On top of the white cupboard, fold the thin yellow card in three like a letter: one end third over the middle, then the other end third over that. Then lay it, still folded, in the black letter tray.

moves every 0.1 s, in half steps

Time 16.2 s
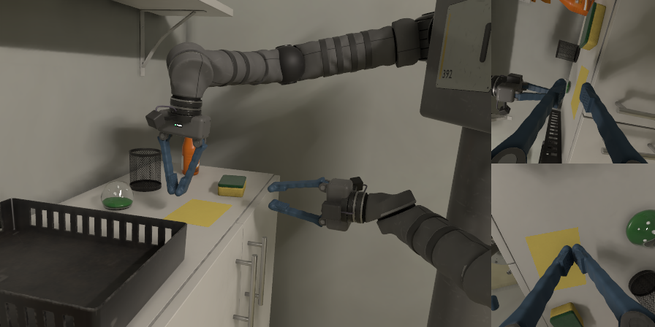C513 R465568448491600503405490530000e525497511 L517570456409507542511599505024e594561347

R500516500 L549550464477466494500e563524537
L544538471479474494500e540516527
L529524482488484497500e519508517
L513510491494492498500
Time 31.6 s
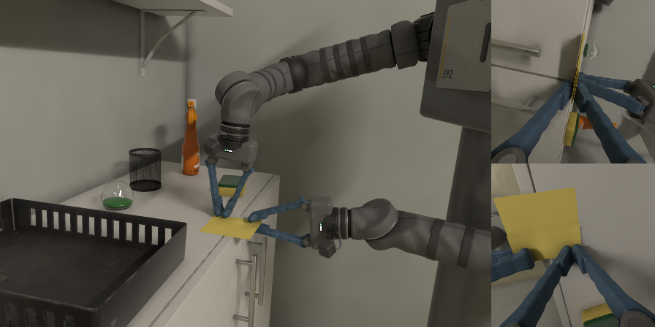C513 R489579452490599502404490525000e530503525 L505580445405513527487401503002e636566381

R487504515 L508502495
R502504506 L516500495
R516504499 L522500494
R520504496 L523500492498498500528
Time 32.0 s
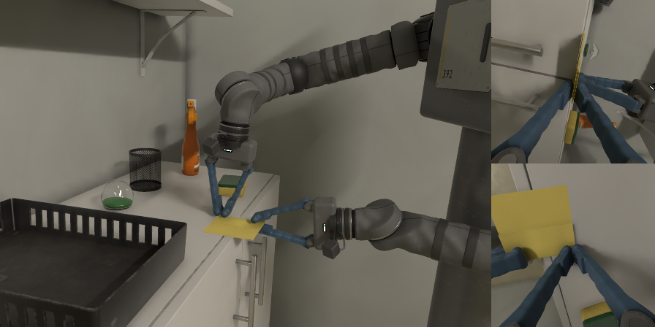C513 R490579452490599502404490526000e531504526 L507580444405514527487401503002e638565380

R516504499 L518502495
hold
L504500498500500500500
hold
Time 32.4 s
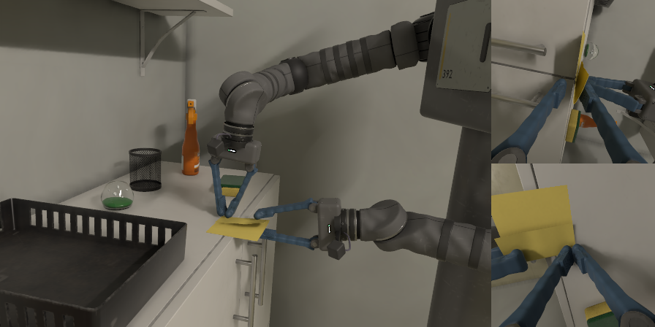C513 R492579452490599503404489526000e531504526 L509580444404514526487401504030e640565380

hold
L502498500
L520494494
L537492489
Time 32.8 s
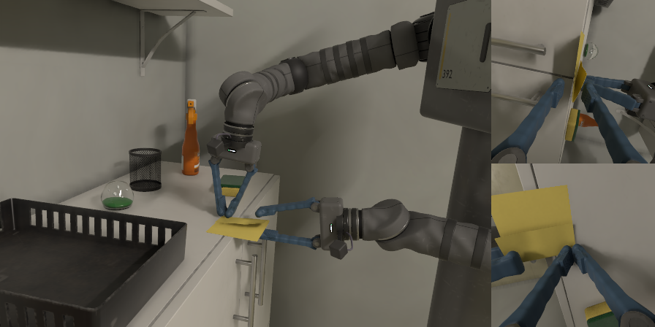C513 R492579452490599503404489526000e531504526 L510579443404514526487401504030e641565380

L550492478
L548492466
L532496445
L510500427
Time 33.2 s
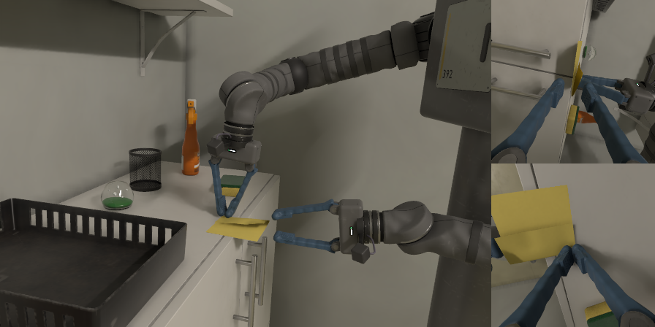C513 R492579452490599503404489526000e531504526 L518578436404514526487401504030e649562374

L494502424
L485502435
L482502453
L481502467
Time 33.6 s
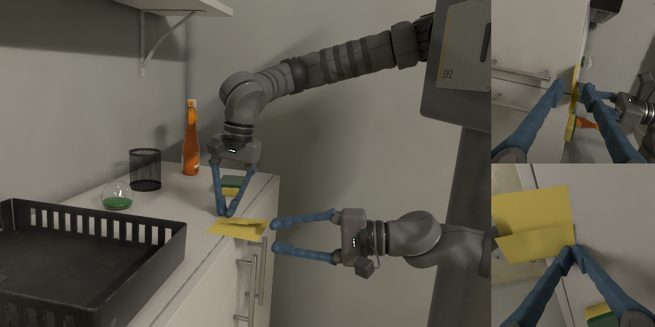C513 R492579452490599503404489526000e531504526 L515579425405514526487401504030e649562365

L487502483
hold
L498500498
hold
hold
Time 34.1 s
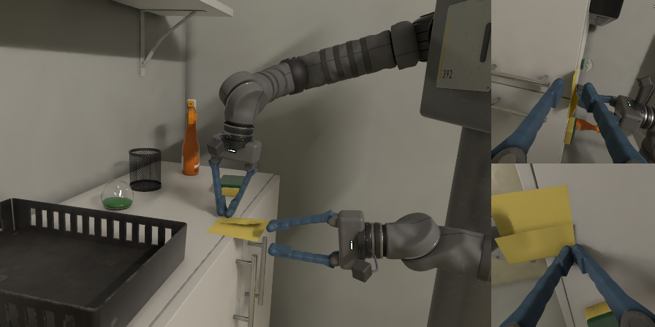C513 R492579452490599503404489526000e531504526 L514579424404514526487401504030e647562363

L482500505
R500506500500498500500 L465500511
L447500514
R500506500500496498500 L445502516
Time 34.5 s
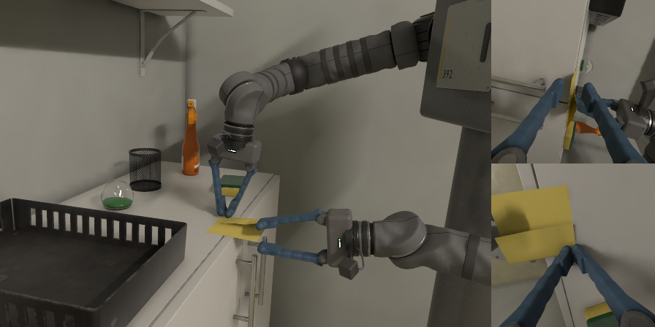C513 R492579452489599502404489526000e531504527 L509579425404513526487401504030e642564364

L451500514
L461500511
L472500506
L482502505
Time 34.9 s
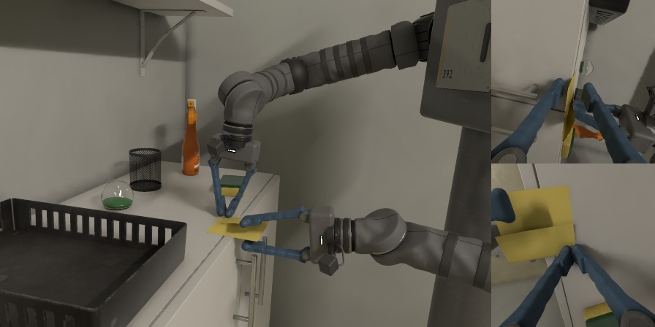C513 R492579452490600502404490524000e531504526 L501579427404514526487401504030e634566365

L490500503
hold
hold
L500502500500500500470
hold
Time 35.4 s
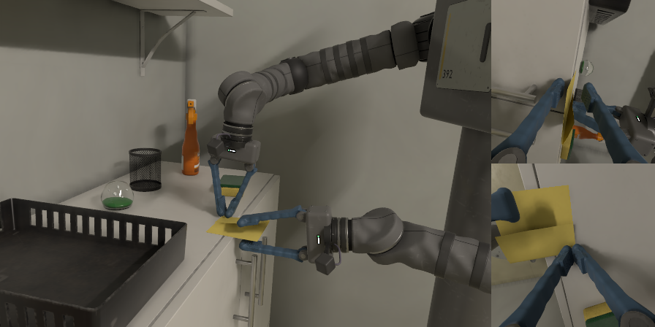C513 R492579452490600502404490524000e531504526 L500579428404514526487401504030e633566365

hold
hold
hold
hold
